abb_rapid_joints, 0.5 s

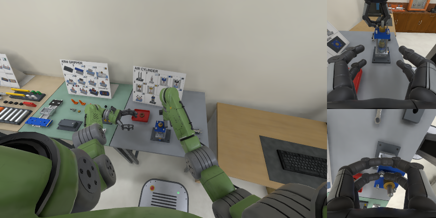R joints -30 2 54 52 128 138 -38, 488 39 152, 0 0 -100, -97 -26 0, 0, tips 19 -6 129, 18 4 129, -18 12 131, -18 -12 131. L joints 39 16 46 7 134 -165 41, 461 259 160, 0 -97 -26, -100 0 0, 72, tips 18 44 147, 18 -44 147, -18 -43 147, -18 44 146. Torso joints 809. Base. Camera 106 13 826, 58 8 -81, 14 -99 0
T_ROB_R: MoveAbsJ [-30.1,2.5,53.8,51.8,127.5,138.1,-37.5], vmax, fine, tool0;
T_ROB_R: g_MoveTo 0.0;
T_ROB_R: Set_thumb [18.6,-5.7,128.8];
T_ROB_R: Set_index [18.4,4.5,128.9];
T_ROB_R: Set_middle [-18.4,11.6,130.9];
T_ROB_R: Set_ring [-18.4,-11.9,130.8];
T_ROB_L: MoveAbsJ [38.6,16.1,45.8,7.5,134.4,-165.1,41.4], vmax, fine, tool0;
T_ROB_L: g_MoveTo 72.2;
T_ROB_L: Set_thumb [18.4,44.0,146.6];
T_ROB_L: Set_index [18.4,-44.2,146.7];
T_ROB_L: Set_middle [-18.4,-43.4,146.9];
T_ROB_L: Set_ring [-18.4,44.3,146.4];
Set_torso [809.3];
Set_base [0.0,0.0,0.0];

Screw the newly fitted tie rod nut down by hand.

T_ROB_R: MoveAbsJ [-30.2,2.6,53.7,51.6,127.5,138.1,-37.6], vmax, fine, tool0;
T_ROB_R: g_MoveTo 13.8;
T_ROB_R: Set_thumb [18.7,-15.6,130.9];
T_ROB_R: Set_index [18.4,15.4,130.7];
T_ROB_R: Set_middle [-18.4,15.7,130.9];
T_ROB_R: Set_ring [-18.4,-15.9,130.8];
T_ROB_L: MoveAbsJ [38.6,16.0,46.0,7.5,134.4,-165.1,41.5], vmax, fine, tool0;
T_ROB_L: g_MoveTo 71.9;
T_ROB_L: Set_thumb [18.4,43.9,146.6];
T_ROB_L: Set_index [18.4,-44.3,146.7];
T_ROB_L: Set_middle [-18.4,-43.7,146.9];
T_ROB_L: Set_ring [-18.4,43.9,147.2];
Set_base [0.0,0.1,0.0];
